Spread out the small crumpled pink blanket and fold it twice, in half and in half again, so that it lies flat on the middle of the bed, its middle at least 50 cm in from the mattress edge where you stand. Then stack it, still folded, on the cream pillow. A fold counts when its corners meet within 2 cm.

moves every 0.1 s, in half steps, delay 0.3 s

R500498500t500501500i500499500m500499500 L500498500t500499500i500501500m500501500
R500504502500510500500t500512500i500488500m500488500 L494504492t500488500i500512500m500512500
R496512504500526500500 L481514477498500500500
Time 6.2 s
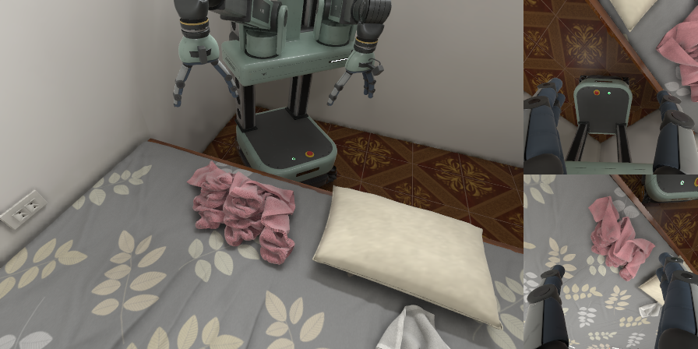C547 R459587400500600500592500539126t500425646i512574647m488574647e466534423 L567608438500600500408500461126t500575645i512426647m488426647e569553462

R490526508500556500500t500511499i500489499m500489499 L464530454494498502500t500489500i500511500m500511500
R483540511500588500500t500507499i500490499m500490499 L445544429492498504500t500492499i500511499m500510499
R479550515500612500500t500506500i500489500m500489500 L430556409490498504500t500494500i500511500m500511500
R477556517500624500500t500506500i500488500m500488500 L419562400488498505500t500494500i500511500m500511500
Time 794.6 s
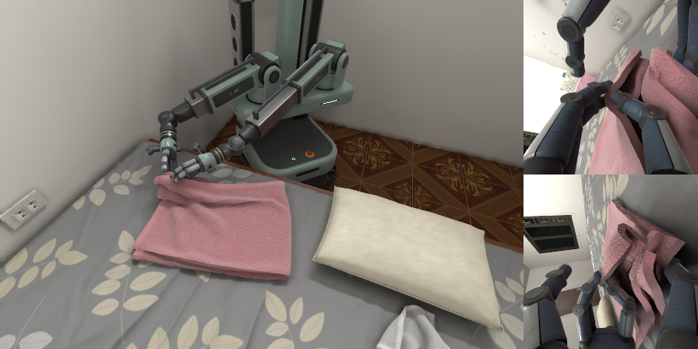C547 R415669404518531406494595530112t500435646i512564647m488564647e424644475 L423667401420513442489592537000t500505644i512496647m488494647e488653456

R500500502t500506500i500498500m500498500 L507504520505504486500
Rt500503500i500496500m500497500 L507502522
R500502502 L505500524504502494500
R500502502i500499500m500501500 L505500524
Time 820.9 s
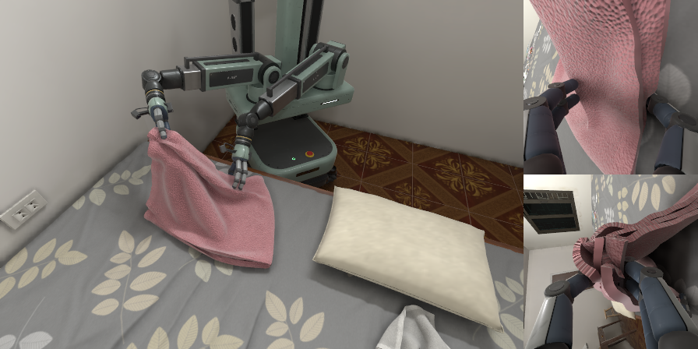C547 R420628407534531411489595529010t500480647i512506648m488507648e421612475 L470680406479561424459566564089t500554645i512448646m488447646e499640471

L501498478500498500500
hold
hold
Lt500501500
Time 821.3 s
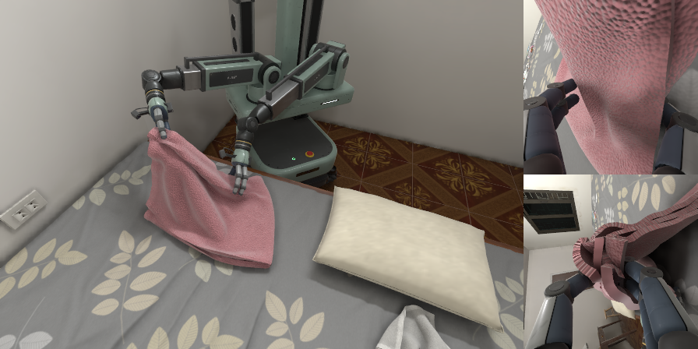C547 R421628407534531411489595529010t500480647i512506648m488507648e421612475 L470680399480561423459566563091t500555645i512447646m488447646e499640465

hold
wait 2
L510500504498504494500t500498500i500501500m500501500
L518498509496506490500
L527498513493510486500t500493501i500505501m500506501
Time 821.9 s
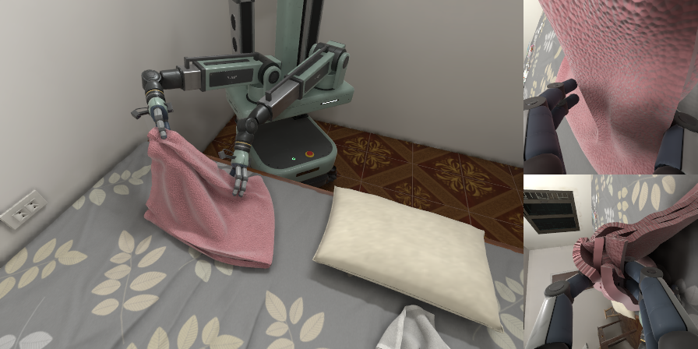C547 R421628407534531411489595529010t500480647i512506648m488507648e421612475 L470680398480561423458566563091t500555645i512447646m488447646e498640464

L527498515493510484500t500487500i500511500m500512500
L527498515493510484500t500478499i500518500m500518500
L527498515493510484500t500476497i500519499m500519499
L529498515493512484500t500506500i500498500m500497500
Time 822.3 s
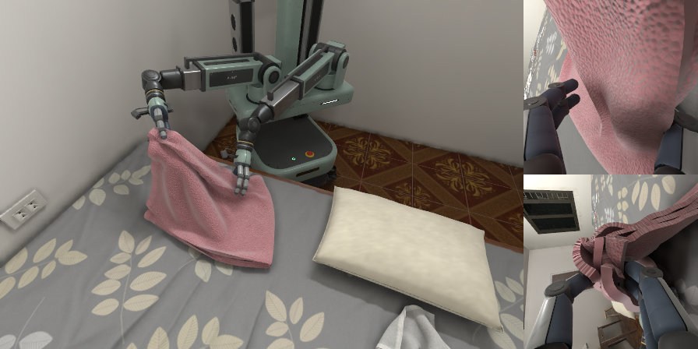C547 R421628407534531411489595529010t500480647i512506648m488507648e421613475 L473680400480560423464569563085t500551646i512449647m488449647e500640466

L529498515493512484500i500498500m500499500
L529498513493510484500t500516501i500495500m500495500
L529500513495510484500t500504500i500498500m500498500
L529500511497510484500t500498500i500498500m500497500
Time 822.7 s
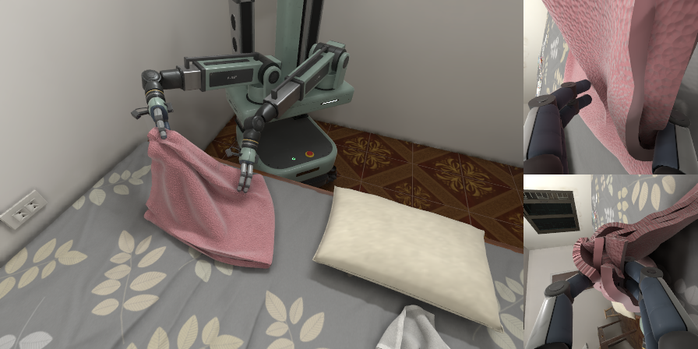C547 R421628407534531411489595529010t500480647i512506648m488507648e421612475 L478680402481559421477575562064t500541646i512460647m488461647e505641470

L529500511499510484500t500495500i500499500m500499500
L529500511499510484500t500497500i500504500m500504500
L529500513497510484500t500496500i500502500m500502500
L531500513497512484500t500493500i500506500m500506500
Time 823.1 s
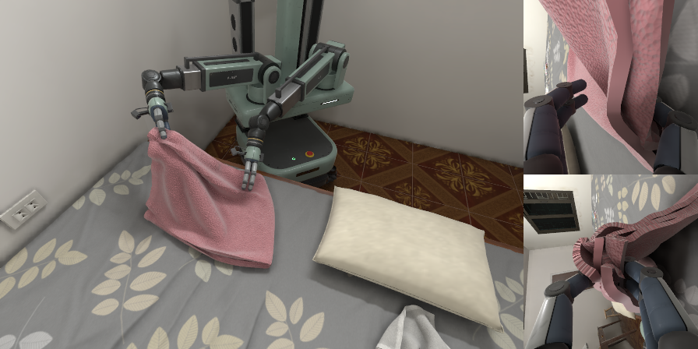C547 R421628407534531411489595529010t500480647i512506648m488507648e421612475 L483681404482558421487578561069t500545646i512459647m488459647e508641472

L529502511497510486500t500498500i500501500m500499500
L520500507500508490500m500499500
L510500504i500498500m500498500
hold
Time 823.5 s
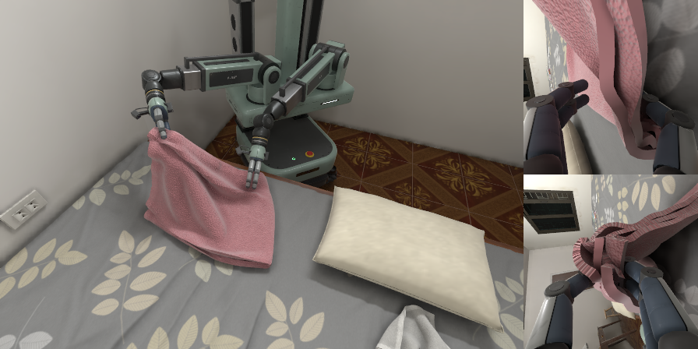C547 R421628407534531411489595529010t500480647i512506648m488507648e421612475 L487681406482559421498580560060t500539646i512462647m488462647e512641474

Li500499500
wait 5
R500496500 L500490502492502500500
R498494500 L500482506484504499500t500499500i500501500m500501500
L500478508480508499500
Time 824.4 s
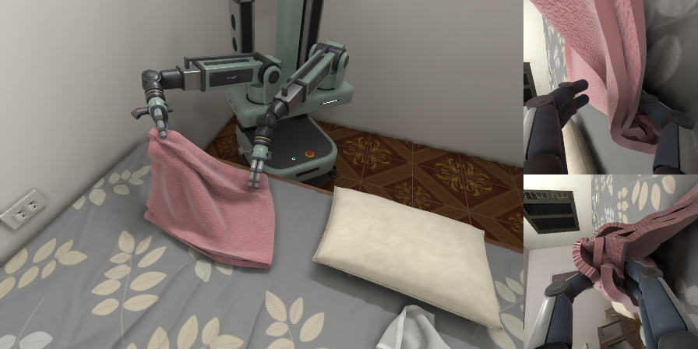C547 R421628407534531411489595529010t500480647i512506648m488507648e421612475 L489681407482560422503580560062t500540646i512461647m488461647e515641475

R498494502 L500478508478508499500
R492494500500502500500 L500478506478508499500
R486494501500504500500 L500476506478508499500
R480494499500506500500 L500476506480506499500t500496500i500503500m500503500
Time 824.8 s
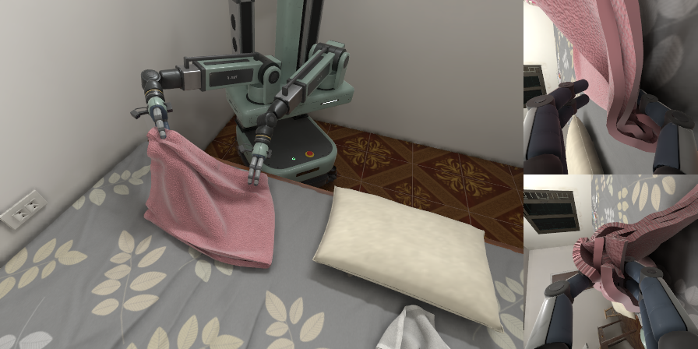C547 R420628407534531411489595529010t500480647i512506648m488507648e420612475 L489678408480552417505585552061t500540646i512462647m488462647e516642478

R478494499500506500500 L502478506480506501500t500499500i500501500m500501500
R478496499500506500500 L502478506480504501500t500495499i500504499m500504499
R478496501498506500500 L502480506482504503500t500499500i500501500m500501500
R480496501498508500500 L502478504482504503500
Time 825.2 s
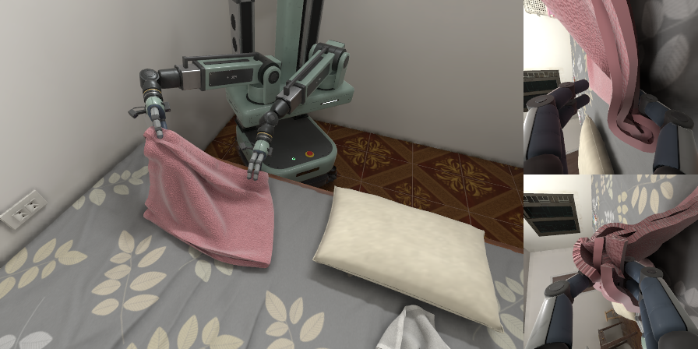C547 R418628407532531410490595530010t500480647i512506648m488507648e419612475 L489675409477542412507591542058t500538646i512463647m488463647e518644481

R480494499500508500500 L502478504482504503500t500499500i500501500m500500501
R480494499500508500500 L504478504482504501500t500499500i500501500m500501500
R478494499500506500500 L502480504484504501500
R478496499500506500500 L502486504488502501500
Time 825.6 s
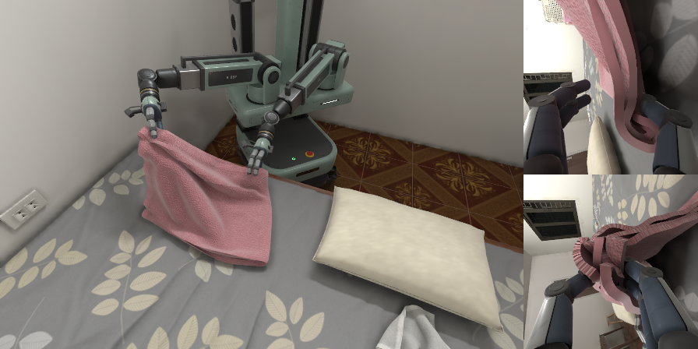C547 R413627407527531409491595530010t500480647i512506648m488507648e417612476 L489671409474531409507595530056t500537646i512464647m488464647e520646485

R480496499500506500500
hold
R494496500
R498496500500502500500
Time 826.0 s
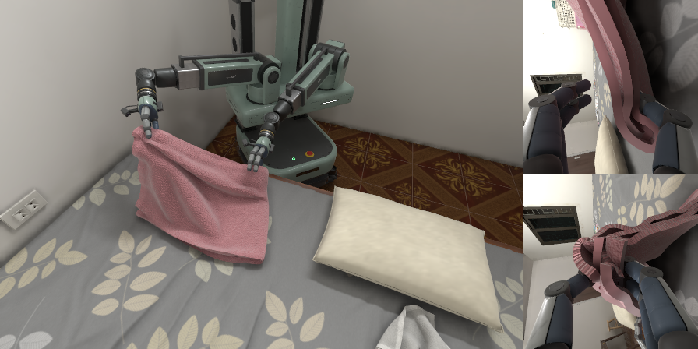C547 R410627406525531408492595530010t500480647i512506648m488507648e416611476 L489668410472524407507597523054t500536645i512465647m488465646e521647486

hold
hold
hold
R502496502 L500498500
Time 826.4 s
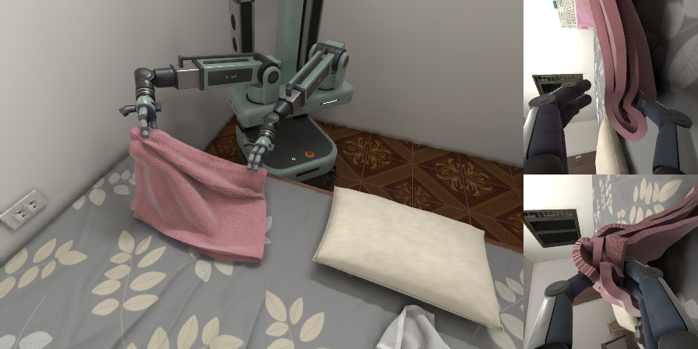C547 R408627406523531408493595530010t500480647i512506648m488507648e415611476 L489668410473524407507597523054t500536645i512465647m488465646e521648486

hold
L500496500
R502496502
hold
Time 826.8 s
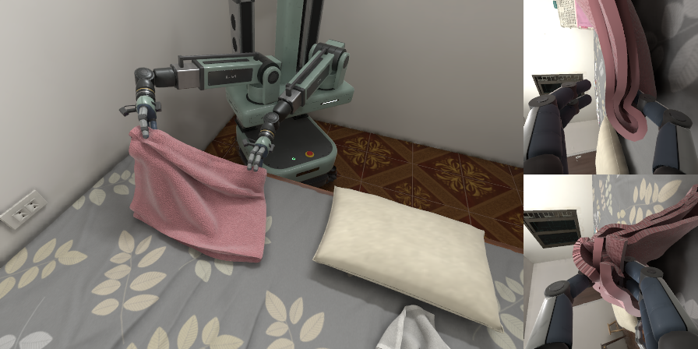C547 R408627406523531408493595531010t500480647i512506648m488507648e415611476 L489668410473524407507597523054t500536645i512465647m488465646e521648486

hold
hold
hold
L502500498506500500500
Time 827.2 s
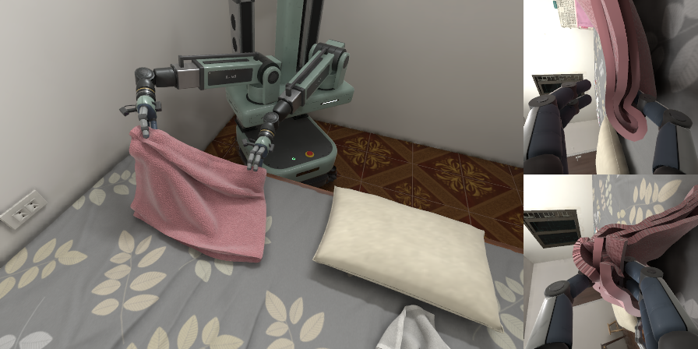C547 R408627407523531408493595531010t500480647i512506648m488507648e416611476 L489668410473524407507597523054t500536645i512465647m488465646e520647486

L500502496512498497500t500495500i500504500m500504500
L500502494516498497500t500496500
L500504494516498495500t500492498i500506499m500506499
L500504496512498497500t500496500i500504500m500504500
L502504500t500494499i500505499m500505499
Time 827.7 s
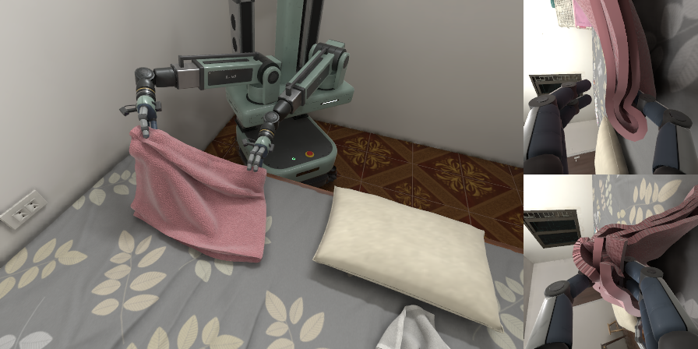C547 R408627407523531408493595531010t500480647i512506648m488507648e416611476 L489668410473526407507596525053t500535645i512466647m488466646e520646486

L502506502t500486497i500511498m500511498
L502506504502500500500t500496501i500504501m500504501
L500506502t500498501i500503501m500503501
L500506502t500501501i500500501m500500501
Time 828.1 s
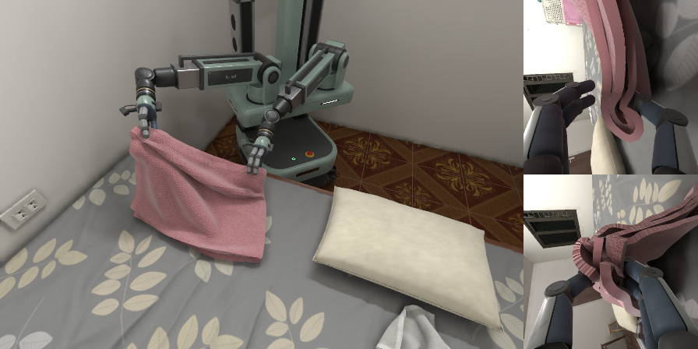C547 R408627407523531408493595531010t500480647i512506648m488507648e416611476 L489669409475534409509594532041t500529645i512471646m488471646e519644484

L502506502502500500500t500489497i500509498m500509498
L502506504t500496500i500505500m500505500
L502506504t500497501
L502506504t500499502i500502501m500502501
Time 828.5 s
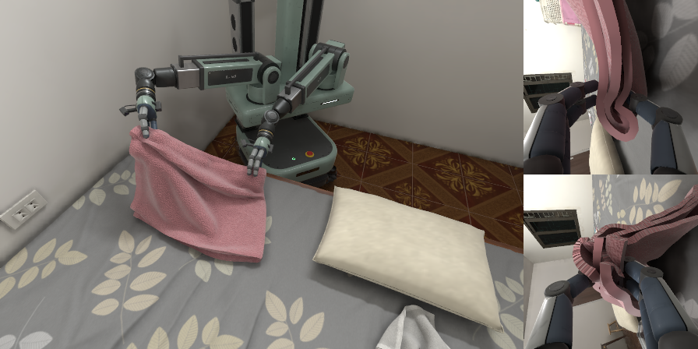C547 R408627407523531408493595531010t500480647i512506648m488507648e416611476 L489671409475534410509594533030t500523645i512477646m488476646e519645484

L502504502502500500500t500497501i500504501m500504501
L502504502t500495500
L502506502t500495500i500505500m500505500
L502506504t500494500i500506500m500506500
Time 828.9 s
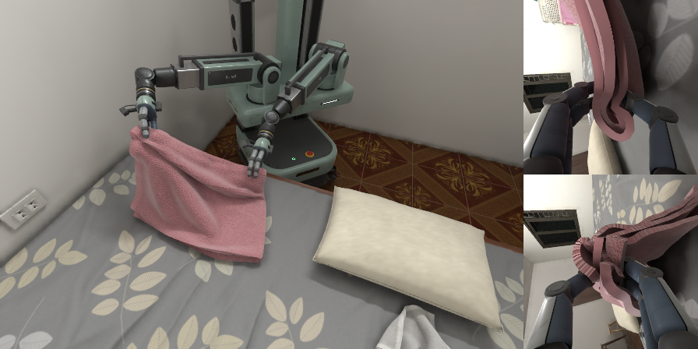C547 R408627407523531408493595531010t500480647i512506648m488507648e416611476 L489672410475535410509594534020t500519645i512481646m488481646e519645484

L502506504502500500500t500494500i500506500m500506500
L502506504t500493499i500506499m500506499
Lt500497499i500508499m500507499
Li500508499m500508499
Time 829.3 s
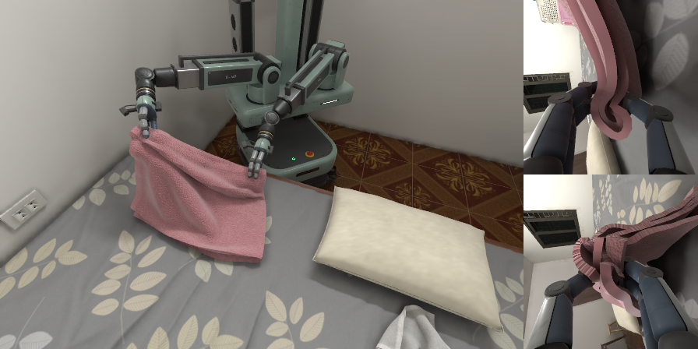C547 R408627407523531408493595531010t500480647i512506648m488507648e416611476 L489673410475536410509593535011t500514646i512486647m488486647e519646485

Li500508499
Li500509498m500508498
Li500507498m500509498
Lt500494498i500505498m500505498
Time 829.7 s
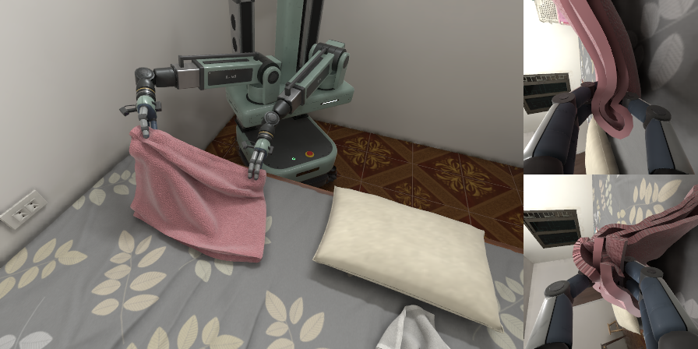C547 R408627407523531408493595531010t500480647i512506648m488507648e416611476 L489674411475537410509593535010t500515647i512488648m488488648e519646485

Lt500483492i500513494m500512494
Lt500472486i500521489m500520489
Lt500467481i500526486m500525486
Lm500524487
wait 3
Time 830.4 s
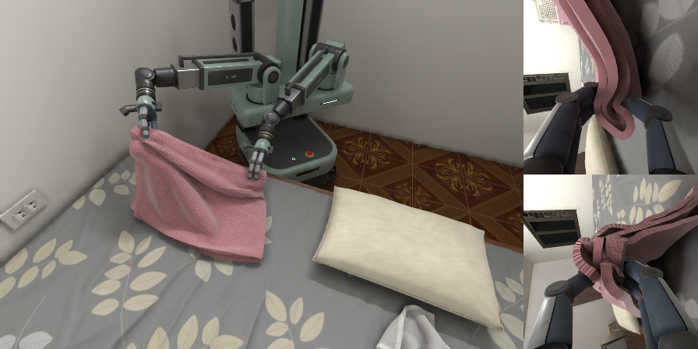C547 R408627407523531408493595531010t500480647i512506648m488507648e416611476 L489674411475537410509593536005t500515646i512492647m488492647e519646485

R500488494498502500500 L504476494
R495478484498504500500 L505454488498500500500
R493468474496506500500 L507430482496498500500
R490462468496508500500 L507416480494498500500
R490456462496510500500 L507404476494496500500
R490452456494512500500 L509396474494496500500
R490452452494512500500 L509388470492496500500
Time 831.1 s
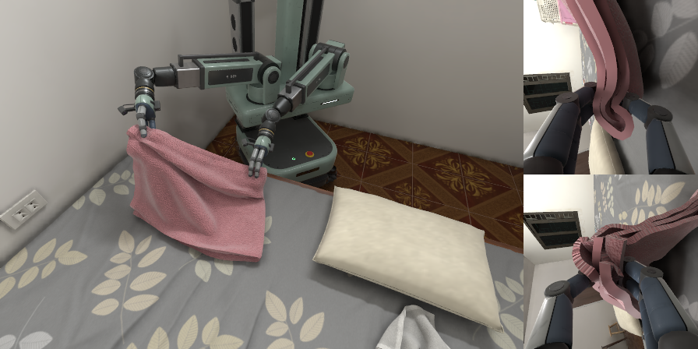C547 R407625404521531407493595530010t500480647i512506648m488507648e416610474 L490668409475536410509593535005t500514646i512492647m488492647e520642484

R492450448494514500500 L508384468492496502500
R491450444494514500500 L510384463490496502500
R491448440492514498500 L510384461490496502500
R491450436492516498500 L512386459490496502500
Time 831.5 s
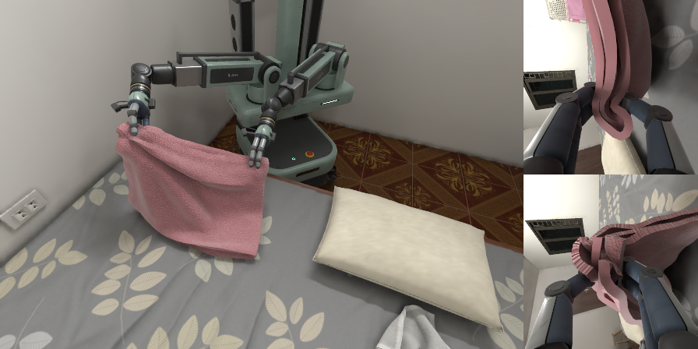C547 R405617397515528405495596528010t500480647i512506648m488507648e416605469 L491651405477533408508594532005t500514646i512492647m488492647e519630481

R493450434492516500500 L510388459490496502500t500469483
R497454432492516500500 L510394457490496502500
R497456432494516500500 L510400457490496502500
R501458430494516500500 L512406455490496502500
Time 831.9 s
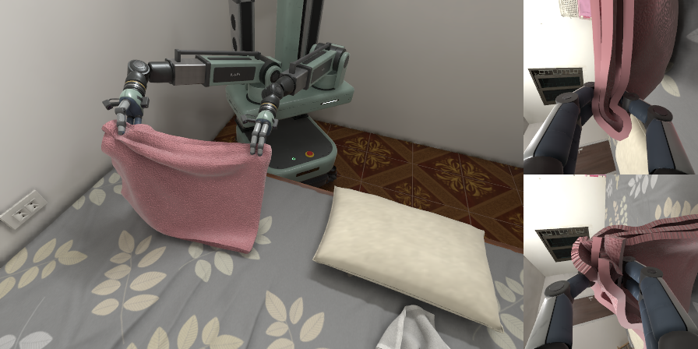C547 R403608385506524403498597524009t500480647i512506648m488507647e418599459 L492629397479527406506596526005t500514646i512492647m488492647e519614474

R501460432492516500500 L510414457490496502500
R503464432492514500500 L510422457490496502500
R503468434492514500500 L510430459490496502500
R505472436494514500500 L510438461492496500500
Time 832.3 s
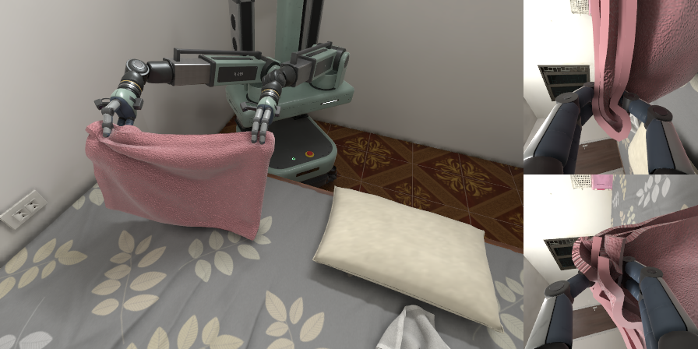C547 R402601373498521402499598521009t500480647i512506648m488506647e421594449 L494613389481522404505598522005t500514646i512492648m488492647e519603468

R505474440494514500500 L508446464492496500500
R505478446494512500500 L506454466492496502500
R506480450494510500500 L507462470
R504484458496508498500 L507468474494498502500
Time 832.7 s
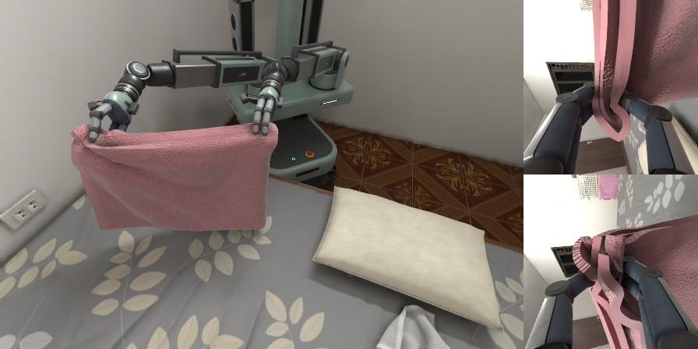C547 R402596362490518402501598518009t500480647i512506648m488506647e424592439 L495601382483517403503598517005t500514646i512492648m488492647e518596462

R506486464496508500500 L505474478
R503490478 L505482486496498500500
R503494488 L504490494
hold
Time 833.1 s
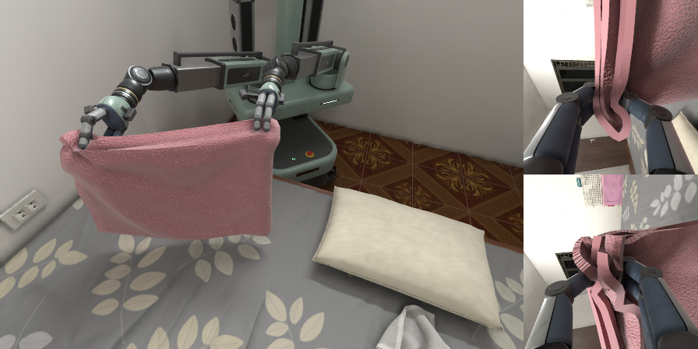C547 R403594353484515402502599515009t500480647i512506648m488506647e427591432 L496595377485514402502599514005t500514646i512492648m488492647e517593457

hold
hold
hold
hold
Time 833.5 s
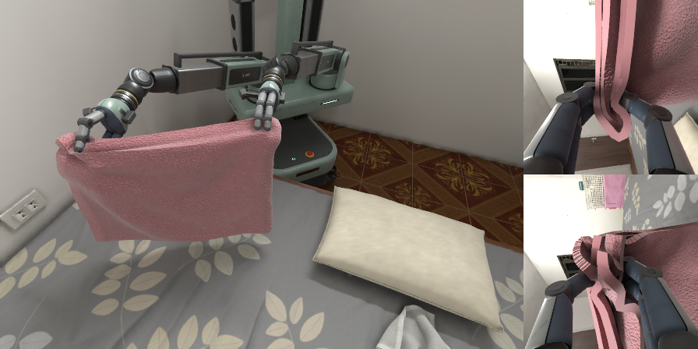C547 R403593351483514403502599514009t500480647i512506648m488506647e428591430 L496593375485513402502599513005t500514646i512491648m488492647e517592456

hold
hold
hold
hold
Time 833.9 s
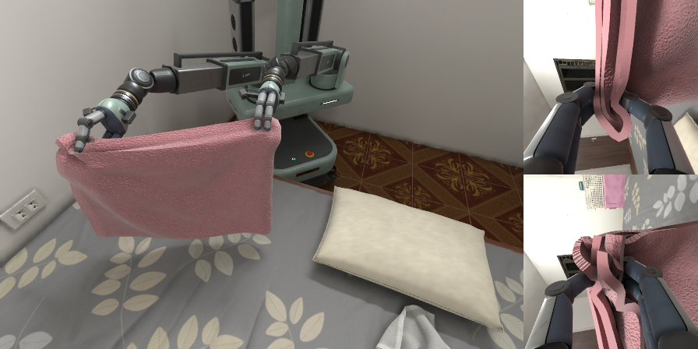C547 R403593351483514403502599514009t500480647i512506648m488506647e428591430 L496594375485513402502599513005t500514646i512491648m488492647e517592456

hold
hold
hold
hold
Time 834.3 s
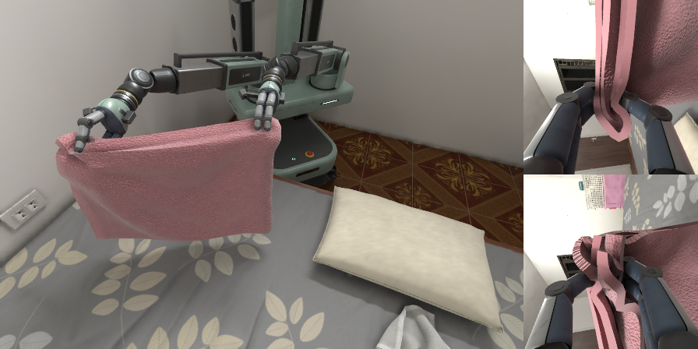C547 R403593351483514403502599514009t500480647i512506648m488506647e428591430 L496594375485513402502599513005t500514646i512491648m488492647e517592456

hold
hold
hold
hold
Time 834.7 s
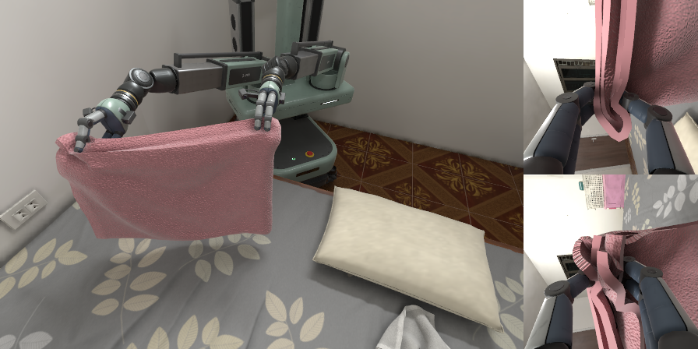C547 R403593351483514403502599514009t500480647i512506648m488506647e428591430 L496594375485513402502599513005t500514646i512491648m488492647e517592456

hold
hold
hold
hold
hold
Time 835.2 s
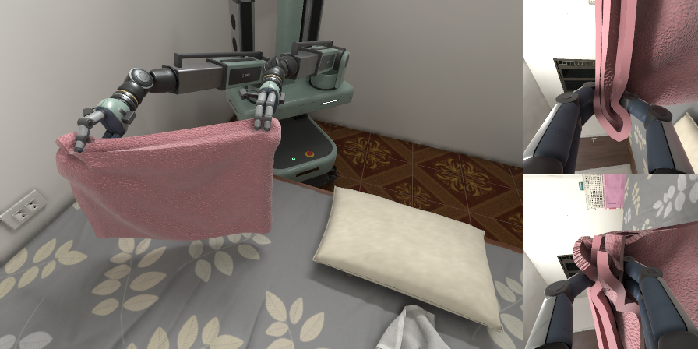C547 R403593351483514403502599514009t500480647i512506648m488506647e428591430 L496594375485513402502599513005t500514646i512491648m488492647e517592456

hold
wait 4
R502508502 L502508502
R504518502 L502518502
R506526502 L502526502
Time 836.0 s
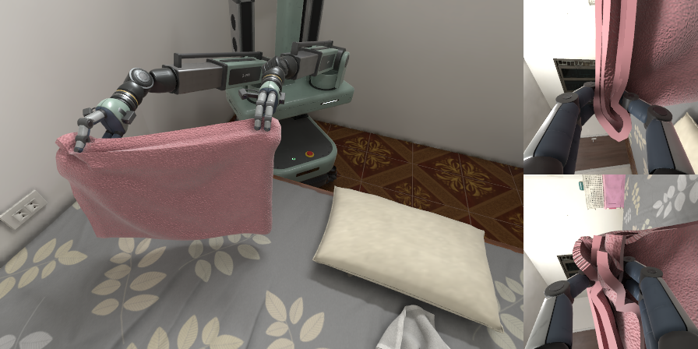C547 R403593351483514403502599514009t500480647i512506648m488506647e428591430 L496594375485513402502599513005t500514646i512491648m488492647e517592456

R506526502 L502526502
R504518502 L502518502
hold
R502500500
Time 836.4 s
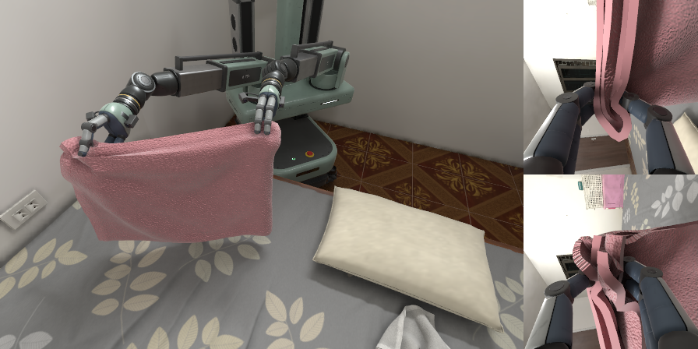C547 R404597351483514403502599514009t500480647i512506648m488506647e428595431 L496598376485513402502599513005t500514646i512492648m488492647e517596456

hold
hold
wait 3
R484494625514500497500 L486494625514500499500
R469492740526500495500 L471494740526500497500
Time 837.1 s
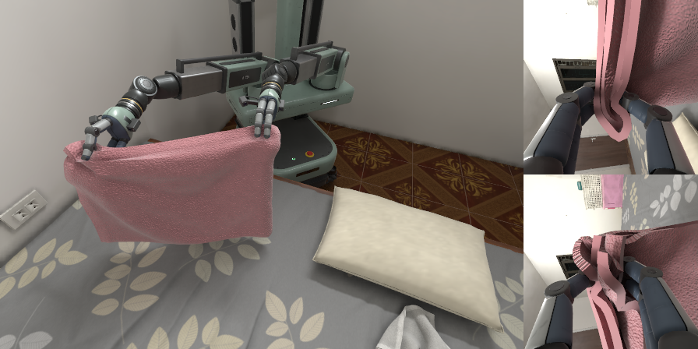C547 R404599351483514403502599514009t500480647i512506648m488506647e429596431 L496599376485513402502599513005t500514646i512492648m488492647e517597457

R472490746526502495500 L472492746526500497500
R489496641 L491500639516500497500
R510512451496500500500 L510514449496500500500
R526526289476500505500 L526526287474500503500
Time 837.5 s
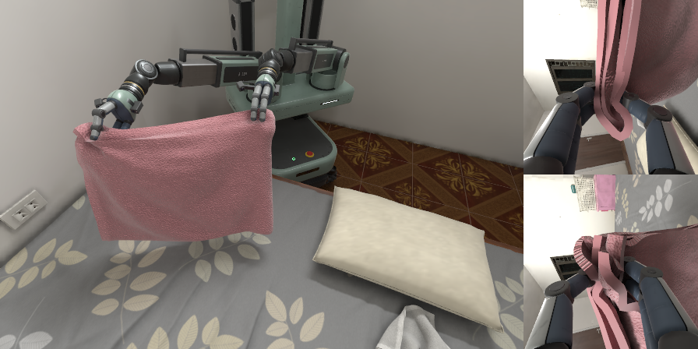C547 R400598375483522404504597522009t500480647i512506648m488506647e427593445 L492598399485521403503598521005t500514646i512492648m488492647e516594471

R539530194464500506500 L539530192464500506500
R543522178464500506500i500489495 L544524173464500506500
R541512196468502506500 L545514191468502506500
R533496276474502505500 L535498272474502503500
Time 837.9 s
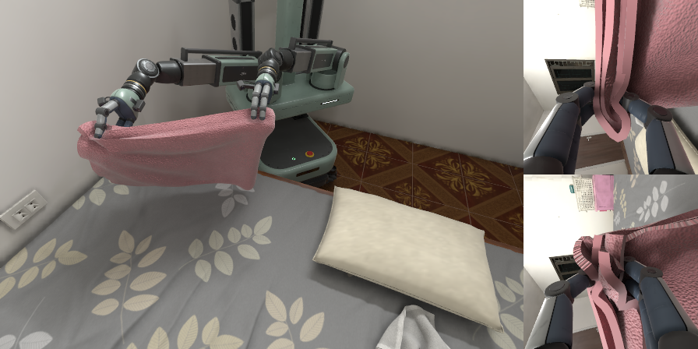C547 R402601364483519403503598518009t500480647i512506648m488506647e427594448 L494601389486517402503599517005t500514646i512492648m488492647e516595475

R522488373480502503500 L524490369482502503500
R508580454500502500500 L512584449500500500500
R502716490524500495500 L505720488524500497500
R500830506540500492500 L500834504540500494500
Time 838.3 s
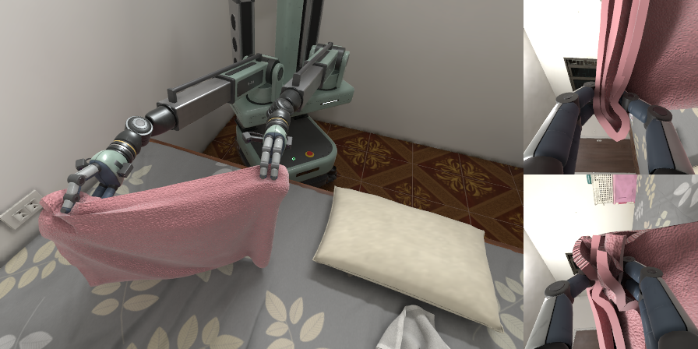C547 R408602315483500402500600500009t500480647i512505648m488505647e430605398 L500602340485499401500600499005t500513646i512491648m488492647e519606423

R499868522546500492500 L499868520546500494500
R496798550544500492500 L496800548544500494500
R493696572542500492500 L495700570542500494500
R493596564532500494500 L495598564532500496500
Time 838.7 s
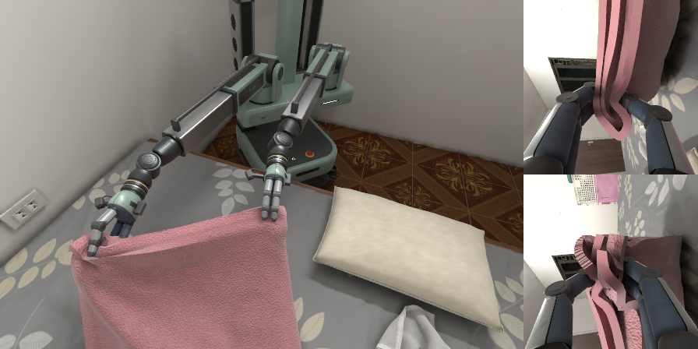C547 R408648315483518403503598517009t500480647i512506648m488506647e430635396 L500648339486516402502599516005t500514646i512491648m488492647e519636422

R494538538 L496540540
hold
hold
hold
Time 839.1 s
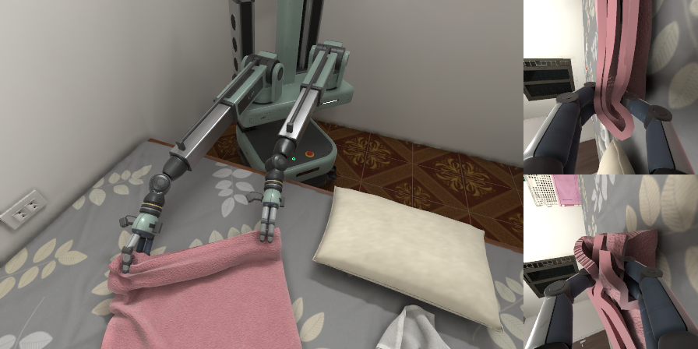C547 R407674324484535408506594535008t500481646i512506648m488506647e429648402 L500674349486534407505594534005t500514646i512492648m488492647e518649427

hold
hold
hold
hold
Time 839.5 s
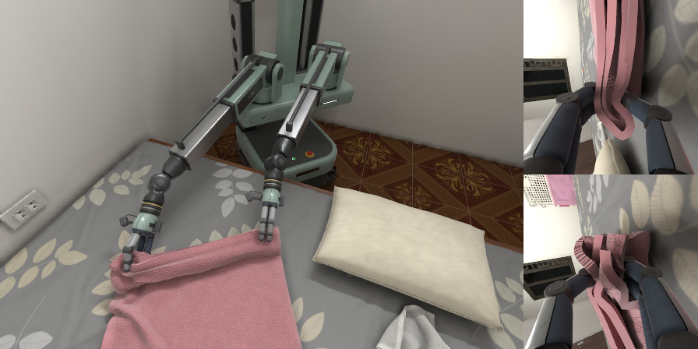C547 R407675325484537409507593537008t500481646i512506648m488506647e429648403 L499675350486536408505593536005t500514646i512492648m488492647e518649428

L504496500
hold
hold
hold
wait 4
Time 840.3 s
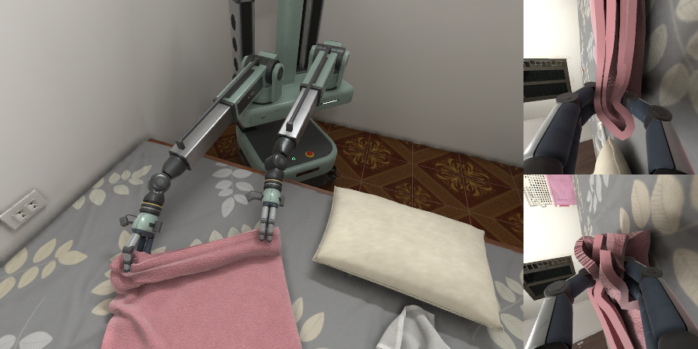C547 R407675325484537409507593537008t500481646i512506648m488506647e429648403 L499675349486536408505593536005t500514646i512492648m488492647e518649428

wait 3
R502480500498502500500 L502480498498500500500
R502460498496502500500 L502462496496500500500
R502438494492500502500 L502440496492500500500
R502424492490500502500 L502428494490500500500
R502414492488500503500 L502412492488500503500
R502404490486500503500 L502404492486500503500
R502394490484500503500 L504394490484500503500
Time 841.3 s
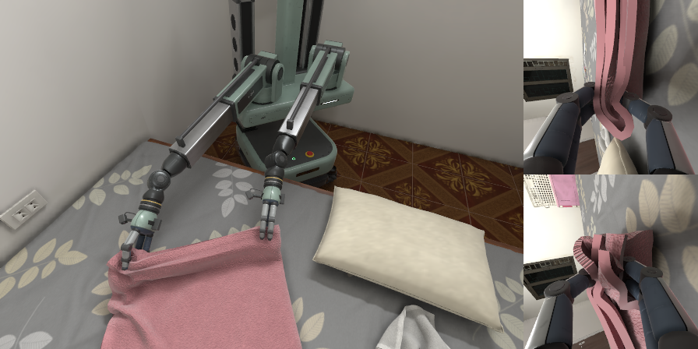C547 R407668325484535408506594534008t500481646i512506648m488506647e429643403 L500669349486533407505594533005t500514646i512492648m488492647e518644428

R502388490482500503500 L504390490484500503500
R502382490482500503500 L504382490482500503500
R501378488482500503500 L504380490482500503500
R501376488482502503500 L504376490482500503500
